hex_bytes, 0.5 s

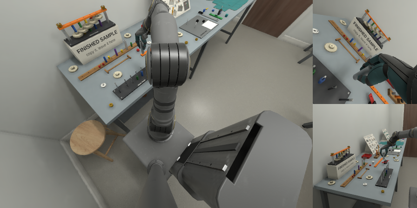R -79 386 551, 0 100 0, -75 0 66, 11, tips 13 29 104, 19 53 105, 5 52 104. Base. Camera 552, 0 90 44, 100 0 0

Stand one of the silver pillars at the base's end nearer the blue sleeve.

7016F18F18058147E8FFF7EB7D280D8008008007F681180B800800800
